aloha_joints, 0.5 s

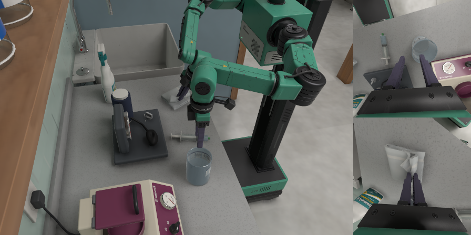R joints 105 -8 -124 75 -86 69 -126, 443 51 39, 32 -21 -92, -39 86 -33, 5. L joints 83 75 -74 97 89 -99 13, 457 410 155, 0 0 -100, 14 99 0, 40. Torso joints 783. Camera 645 971 812, -14 -71 -69, -98 20 0
[1.441, 1.311, -1.292, 1.692, 1.555, -1.722, 0.234, 0.50, 1.841, -0.133, -2.162, 1.301, -1.509, 1.204, -2.196, 0.06, 0.783]

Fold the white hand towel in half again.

[1.440, 1.312, -1.292, 1.692, 1.556, -1.721, 0.233, 0.50, 1.893, -0.098, -2.133, 1.351, -1.489, 1.234, -2.202, 0.42, 0.784]
